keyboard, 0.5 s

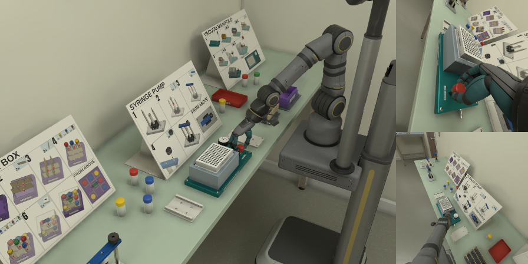R 152 916 1248, 1 100 0, -94 1 -35, 21, tips 12 23 104, 19 56 105, 3 57 105. Base. Camera 974, 0 56 83, 100 1 0

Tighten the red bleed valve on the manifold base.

> a3 e38 x15 thumb 1 0 0 middle 1 -1 -1
